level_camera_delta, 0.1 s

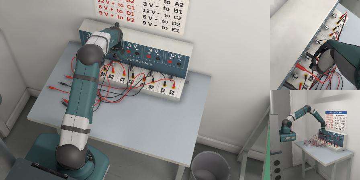R -106 1372 1126, -52 76 39, 75 62 -23, 0, tips 17 35 107, 19 56 108, 7 43 73. Base. Camera 1517, 0 83 55, 100 0 0

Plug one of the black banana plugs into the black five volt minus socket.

R500499501500500500499t501502499i501496500m500500501 B500500500
